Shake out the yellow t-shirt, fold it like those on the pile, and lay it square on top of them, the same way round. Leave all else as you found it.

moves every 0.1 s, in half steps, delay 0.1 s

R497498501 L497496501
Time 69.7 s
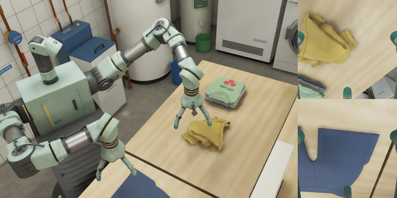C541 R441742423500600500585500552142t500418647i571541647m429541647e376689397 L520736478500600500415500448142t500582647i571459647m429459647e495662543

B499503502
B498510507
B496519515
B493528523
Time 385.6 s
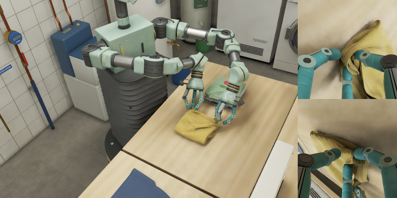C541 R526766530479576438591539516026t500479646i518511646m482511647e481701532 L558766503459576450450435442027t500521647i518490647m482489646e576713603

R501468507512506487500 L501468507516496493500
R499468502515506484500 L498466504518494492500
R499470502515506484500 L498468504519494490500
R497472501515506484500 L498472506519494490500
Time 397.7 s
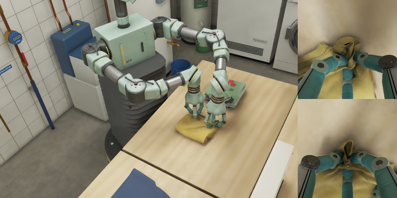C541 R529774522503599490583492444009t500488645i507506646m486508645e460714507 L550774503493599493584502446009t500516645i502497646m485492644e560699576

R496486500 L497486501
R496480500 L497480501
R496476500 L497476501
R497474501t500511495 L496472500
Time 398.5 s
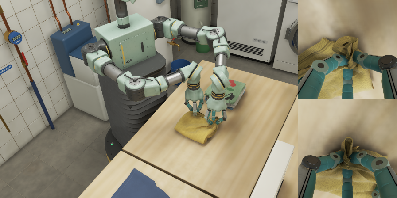C541 R529767522503599490583492444008t500489646i507506646m487508644e460710506 L550767503493600493584502446008t500516645i502497646m485492644e560695576

R496488498 L496488498
L496492498
hold
hold
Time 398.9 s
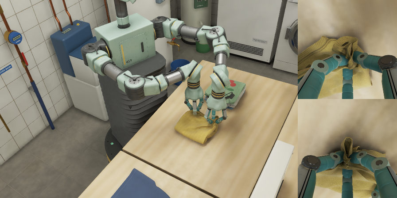C541 R528766522503599490583492444008t500489646i507506646m487508644e460708506 L549766502493600493584502446008t500516645i502497646m485492644e560694576

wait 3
R497502503 L497502501
R497506503 L497506501503500499500
R495514502 L497512501
R496518500 L498514499503500497500
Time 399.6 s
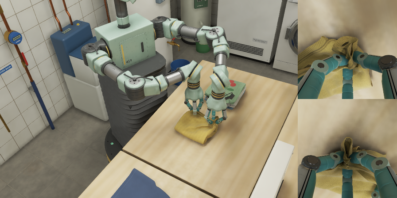C541 R528767522503599490583492444008t500489646i507506646m487508644e460709506 L549767502493600494584502446008t500516645i502497646m485492644e559694575

R496520500 L498516499
R497518503 L497514501503500497500
R497516503 L497512503503500497500
R497512501 L497510503
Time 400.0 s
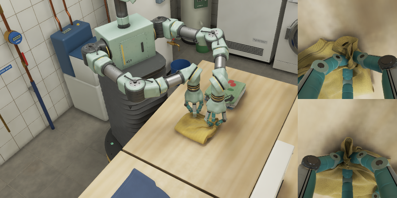C541 R528771522503599490583492444008t500489646i507506646m487508644e460711506 L550770502494600496584502446008t500516645i502497646m485492644e558696574

R497508501
R497502501
hold
L497498501
hold
Li503500500
Li504499501
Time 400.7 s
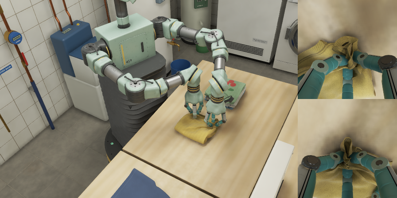C541 R528772522503599490583492444008t500489646i507506646m487508644e460713506 L549771502495600496584502446008t500516645i502497646m485492644e558696573

Li504499500
Li504499500
Li504499500
Li504498500
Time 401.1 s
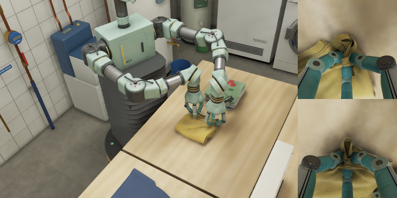C541 R528772522503599490583492444008t500489646i507506646m487508644e460713506 L549771502495600496584502446007t500511643i510493648m491494642e558696573

Li504498500
Li504498500
Li504498500
Li504498499
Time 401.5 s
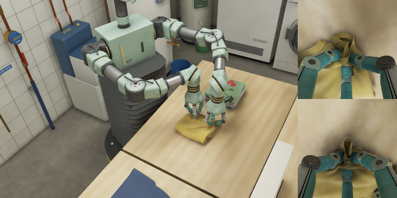C541 R528772522503599490583492444008t500489646i507506646m487508644e460713506 L549771502495600496584502446009t500510643i516491648m493494641e558696573

Li504498499
Li504498499
Li504498499
Li504498499
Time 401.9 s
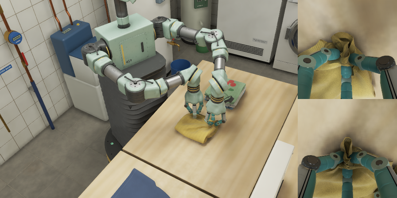C541 R528772522503599490583492444008t500489646i507506646m487508644e460713506 L549771502495600496584502446013t500510642i520488647m493494641e558696573

Li504498499
Li505497500
Li506497500
Li506497500
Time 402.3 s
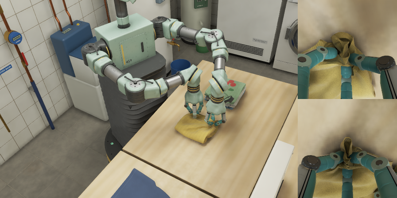C541 R528772522503599490583492444008t500489646i507506646m487508644e460713506 L549771502495600496584502446016t500510642i525486646m493494641e558696573

Li506497500
Li506496500
Li506496500
Li506496500
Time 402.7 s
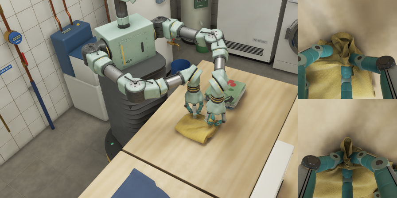C541 R528772522503599490583492444008t500489646i507506646m487508644e460713506 L549771502495600496584502446021t500510642i532482647m493494641e558696573

Li505497500
Li504498500
hold
hold
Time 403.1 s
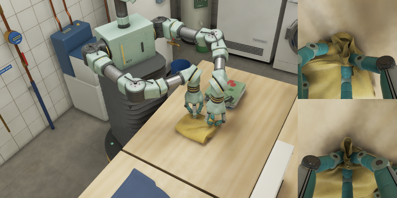C541 R528772522503599490583492444008t500489646i507506646m487508644e460713506 L549771502495600496584502446026t500510642i538478647m493494641e558696573

hold
L497498501501500498500
L497502501
L496504500502500496500
L496504500503500497500
L496504500503500497500
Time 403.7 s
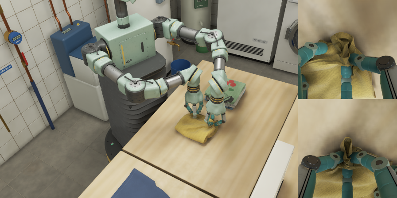C541 R528772522503599490583492444008t500489646i507506646m487508644e460713506 L549772502496600497584502446027t500510642i539478646m493494641e557697573

L497504503
hold
hold
hold
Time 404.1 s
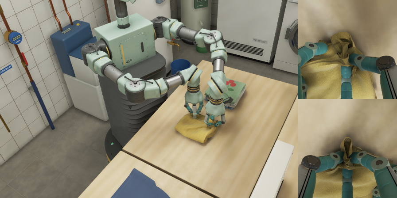C541 R528772522503599490583492444008t500489646i507506646m487508644e460713506 L549773502497600498584501446027t500510642i539478646m493494641e556697572

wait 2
L497500501
L497502501
L497504501
hold
L497502501
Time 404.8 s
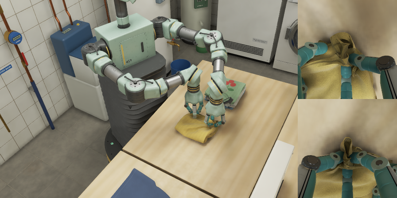C541 R528772522503599490583492444008t500489646i507506646m487508644e460713506 L549773502497600498584501446027t500510642i539478646m493494641e556697572

L497502501
L497504501
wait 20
L497504503
hold
L498506504
hold
hold
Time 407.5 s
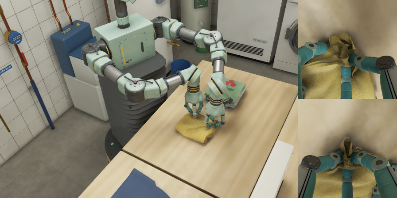C541 R528772522503599490583492444008t500489646i507506646m487508644e460713506 L549774502497600498584501446027t500509642i539478646m493493641e556698571

L497506503
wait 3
Li495503500
Li496502501
Li496502501
Li496503501
Li495503501
Li495503500
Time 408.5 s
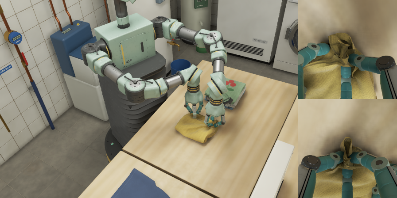C541 R528772522503599490583492444008t500489646i507506646m487508644e460713506 L549774502497600498584501446023t500509642i535480647m493493641e556698571

Li494503500
Li494503500
Li494503500
Li494503500
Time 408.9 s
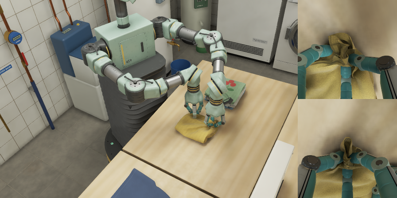C541 R528772522503599490583492444008t500488646i507506646m487508644e460713506 L549774502497600498584501446020t500509642i530482647m493493641e556698571

Li494504500
Li494504500
Li494504499
hold
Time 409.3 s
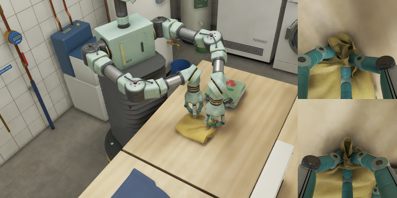C541 R528772522503599490583492444008t500489646i507506646m487508644e460713506 L549774502497600498584501446016t500509642i525485647m493493641e556698571

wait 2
Lt500507504m495500503
Lt500509505i495503500m489497506
hold
L499506502i495503500
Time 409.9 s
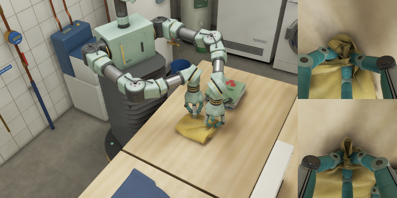C541 R528772522503599490583492444008t500489646i507506646m487508644e460713506 L549774502497600498584501446017t500511643i522487647m489492644e556698571

Li494503499
Li494504499
L499506502i494504499
hold
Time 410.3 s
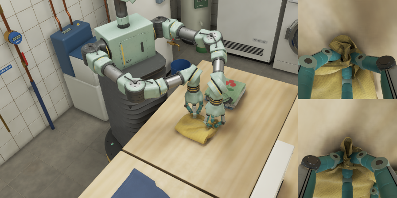C541 R528772522503599490583492444008t500489646i507506646m487508644e460713506 L549773502497600498584501446016t500512644i516490647m487491645e556698572

Li494504500
L497504501i494504499
Li493504499
Li493505498
Li493504498
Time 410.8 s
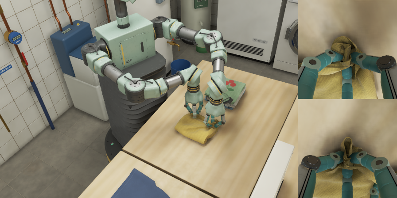C541 R528772522503599490583492444008t500489646i507506646m487508644e460713506 L549773502497600498584501446014t500513644i513492648m486491645e556697572

Li493504498
Li495503499
Lt500500501i492504496m503502499
Lt500495498i486508491m510506495
Lt500491496i481511487m515509492
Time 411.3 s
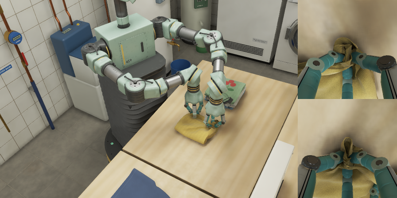C541 R528772522503599490583492444008t500489646i507506646m487508644e460713506 L549773502497600498584501446012t500513645i510494648m486492645e556697572

hold
L497504501m511506494
hold
Lt500493497
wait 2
R497494501 L497500501
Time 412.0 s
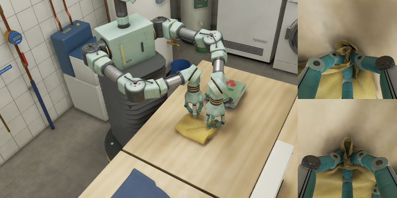C541 R528772522503599490583492444008t500489646i507506646m487508644e460713506 L549773502497600498584501446005t500511644i508495647m490494644e556698572

R496490500 L497494501
R496482498 L496486500
R496478498 L494480500
R496474498 L494476500t500492496
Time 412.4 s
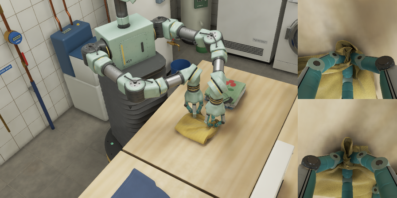C541 R528771522502599490583492444008t500488646i507506646m487508644e460712506 L549772502497600498584502446005t500511644i508496647m490495644e556697572

R496474498 L494474500497500501500
R494474498 L496474498
R494474500 L499472497
R494474498 L499472497
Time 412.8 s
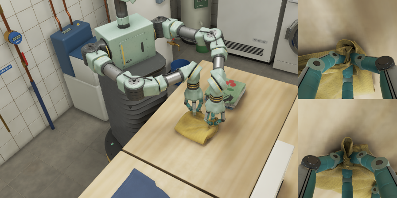C541 R528766522503599490583492444008t500488646i507506646m487508644e459709506 L549768502497600497584501446005t500511644i508495647m490495644e556695572

R497476497 L496474498499500502500
R497478497 L496478500
R496482498 L495482502
hold
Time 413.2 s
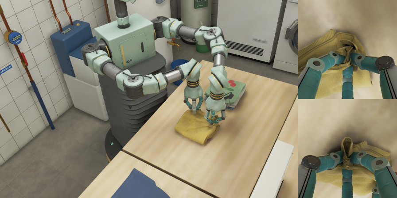C541 R528763521503599490583492444008t500488646i507506646m487508644e459706505 L549764501496600497584502446005t500511644i508495647m490495644e556692572

R497494501
L497496501
hold
R497496501
R497498501
R497502501e503516503 L498502504e495506491
R498510504 L500506504498500499500e502512501
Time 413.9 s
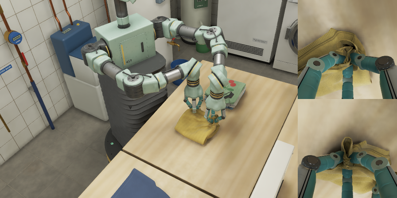C541 R528762521503599490583492444008t500488646i507506646m487508644e459705505 L549764501496600497584502446005t500511644i508495647m490495644e556692572

R500516504 L502512505e503516499
R500518504498500499500 L501516507497500501500
R502522505 L501518507
R501524507 L501518507
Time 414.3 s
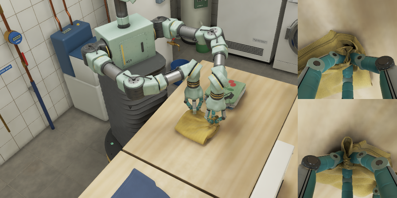C541 R528765521503599490583492444008t500488646i507506646m487508644e459708506 L549766502496600496584502446005t500511644i508495647m490495644e557693573

R501522507 L501516507498500499500
R500520506 L501514507
R500518506 L500514506
R500514504499500497500 L500512506497500501500
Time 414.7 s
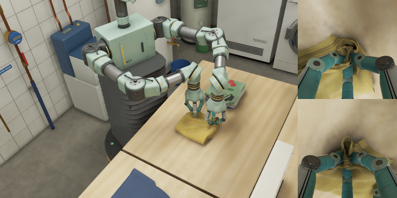C541 R529769522503599490583492444008t500488646i507506646m487508644e460711507 L550769503495600495584501446005t500511644i508495647m490495644e559695574

hold
hold
L497498501
hold
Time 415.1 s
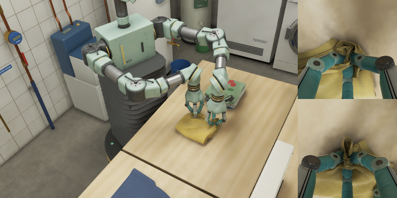C541 R529771523504599489583491444008t500488646i507506646m487508644e460712507 L550771503495600494584501446005t500511644i508495647m490495643e560697575

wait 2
Rt500508495i489492492m509495495 Lt500495498i487508491m508504496
Rt500497499i502499498m500500499 Lt500506501i500500497m498498500
Rt500485501i515507501m490506502 Lt500516503i514492500m487492503
Rt500483501i518509501m488507502 Lt500518502i518489500m484490503
Rt500485501i518510502m488507502 Lt500514501i517490501m486491502
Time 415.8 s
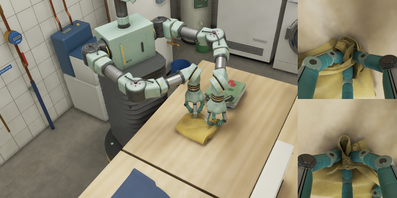C541 R529771523504599489582491444023t500479646i514509645m482510645e460712507 L550771503495600494584501446021t500521646i514492646m484491645e560697575

Rt500494500i509505501m494504501 Lt500506500i509495501m493496501
Ri503502500
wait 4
Li499500500
hold
hold
R497494501 L497492501
R497488501 L497486501
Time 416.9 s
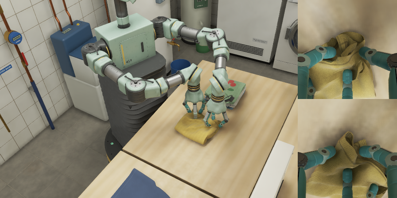C541 R529771523504599489582491444044t500470646i526515646m474515647e460712507 L550771503495600494584501446044t500530646i526485647m474485647e560697575

R497480503 L499480502
R498474504 L498476504
R499470502 L501472503
R501468503 L499470502
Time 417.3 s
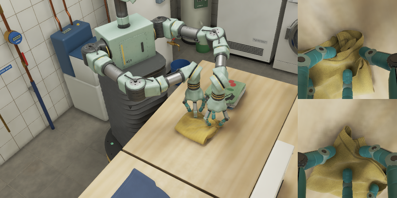C541 R529768523504599489583491444044t500470646i526515646m474515647e460710507 L550768503495600494584501446044t500530646i526485647m474485647e560695576

R499468502 L502466501
R498466504 L500466500
R497468503 L502466501
R498468506 L499468502
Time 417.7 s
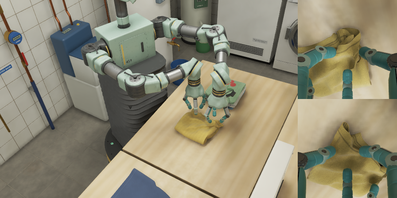C541 R530763523504599489582491444044t500470646i526515646m474515647e461706507 L551763503495600494584501446044t500530646i526485647m474485647e560692576

R498472504 L500472504
R499474502 L498478504
R497482501 L498486504
hold
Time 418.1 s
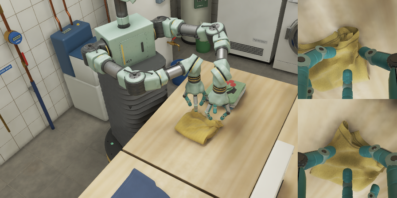C541 R530758524504599489582491444044t500470646i526515646m474515647e461702507 L552759504495600494584501446044t500530646i526485647m474485647e560689577

L497494501
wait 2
Rt500499500i501500500m499501500 L497496503t500501500i501499500m499499500
R496496498500496500500t500490500i509505500m491505500 L498494506501502498500t500506500i506497500m495497500
R494494498500490500500t500488500i511506500m489506500 L500490511499502497500
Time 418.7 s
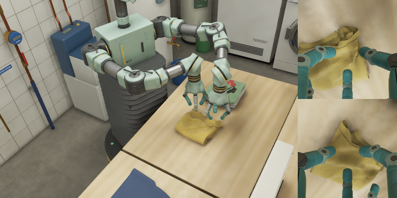C541 R530758524504599489583491444046t500469646i527516646m473516647e461702507 L552758504495600494584501446046t500531646i526485647m473485647e560689577

R495494496501486503500t500490500 L501486513498504495500i504498500
R496494494501484503500 L502484516496504494500
R496494494501484503500e502516501 L503482519496506494500
R495494491500482500500 L504482521496506494500
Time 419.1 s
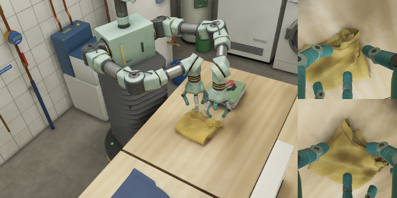C541 R529757523503599490587492452069t500457646i537521646m463521647e461702507 L552756506497600493583498444056t500536646i531482647m469482647e561687579

R495494491500480500500 L506480522496506494500
R495492491502478501500 L506478522496506494500
R494494493501476503500 L505478524497506492500
R495494491501476503500 L505478524497506492500
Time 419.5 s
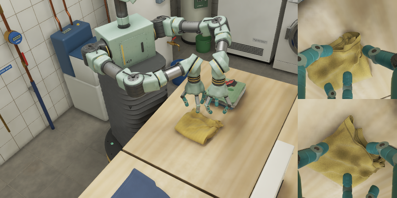C541 R529757521504600491593493463069t500457646i537521646m463521647e460704506 L554753509501600490581494441056t500536646i531482647m469482647e564684584

R493494491501474503500 L503478525495508491500
R494494489502474501500 L503478525495508491500
R494496489502474501500 L503478525495508491500
R496496488501472503500 L505480526495508491500
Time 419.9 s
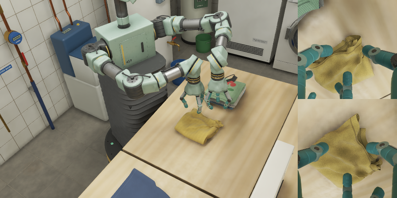C541 R528756519504600493597495478069t500457646i537521646m463521647e459705505 L555749514506599487577487438056t500536646i531482647m469482647e566681589

R495496485501468503500 L505482526495508491500
R498496484501464503500 L505482524495508491500
R497496481501462503500 L502486522495508491500
R498498478501462503500 L502488522493508491500
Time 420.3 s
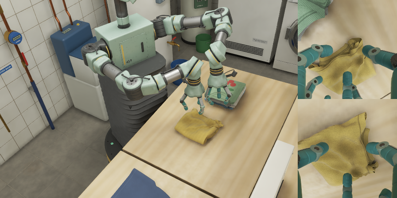C541 R528756516503600495600497502069t500457646i537521646m463521647e458708505 L557746518511598483573481434056t500536646i531482647m469482647e569678596

R497498475501460503500e500528504 L500490522493508491500
R498500473501460503500e502528505 L501492520491508490500
R498500473501460503500 L500494517491506490500
R500502474501460503500 L498498516491506490500
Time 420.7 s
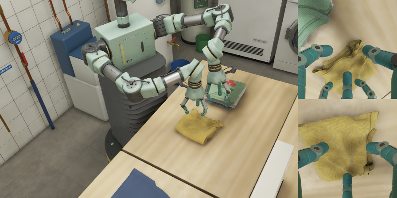C541 R529756511503600496596498526069t500457646i537521646m463521647e458711505 L558745521516596477568473432056t500536646i531482647m469482647e571677601

R502500475502458501500 L498494516491506490500
R502500475502458501500 L495494517491506490500
R500500474501458503500 L494494519489506489500
R498500478501460503500 L494494519489506489500
